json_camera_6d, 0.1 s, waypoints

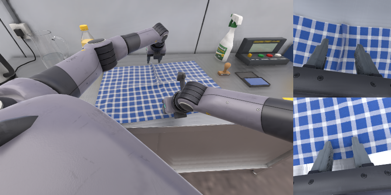R 97 46 515, -9 23 97, 99 -12 12, 40. L 41 -221 739, -7 27 96, 99 -9 10, 55. Head 42 43. Camera 414, 0 -73 -68
{"right": {"position": [0.097, 0.046, 0.515], "rotation": [-0.140, -0.966, 0.216, 0.986, -0.117, 0.119], "gripper": 0.040}, "left": {"position": [0.041, -0.221, 0.739], "rotation": [-0.110, -0.958, 0.265, 0.991, -0.088, 0.097], "gripper": 0.055}, "head": [0.734, 0.750]}

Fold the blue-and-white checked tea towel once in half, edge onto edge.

{"right": {"position": [0.097, 0.049, 0.518], "rotation": [-0.140, -0.967, 0.215, 0.986, -0.117, 0.118], "gripper": 0.040}, "left": {"position": [0.040, -0.222, 0.739], "rotation": [-0.104, -0.958, 0.267, 0.992, -0.082, 0.091], "gripper": 0.055}, "head": [0.735, 0.748]}
